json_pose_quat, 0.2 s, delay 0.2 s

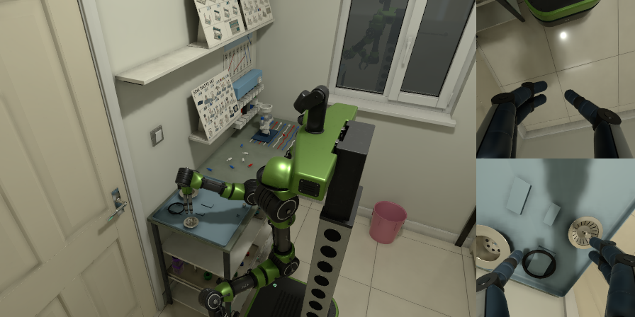R 612 22 873, -1 -1 -100, -55 84 0, 102, tips 0 -60 146, 12 59 147, -12 59 147. L 160 479 675, 0 0 -100, -94 35 0, 26, tips 0 22 146, 12 -21 146, -12 -21 146. Base. Camera -165 1012 1980, 37 -74 -56, -90 -44 0
{"right": {"position": [0.612, 0.022, 0.873], "rotation": [0.004, 0.287, -0.958, 0.003], "gripper": 0.102, "thumb": [0.000, -0.060, 0.146], "index": [0.012, 0.059, 0.147], "middle": [-0.012, 0.059, 0.147]}, "left": {"position": [0.160, 0.479, 0.675], "rotation": [0.001, 0.571, -0.821, -0.001], "gripper": 0.026, "thumb": [0.000, 0.022, 0.146], "index": [0.012, -0.021, 0.146], "middle": [-0.012, -0.021, 0.146]}, "base": [0.000, 0.000, 0.000]}

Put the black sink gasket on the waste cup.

{"right": {"position": [0.703, 0.018, 0.846], "rotation": [-0.002, 0.257, -0.966, 0.002], "gripper": 0.103, "thumb": [0.000, -0.061, 0.146], "index": [0.012, 0.060, 0.147], "middle": [-0.012, 0.060, 0.147]}}
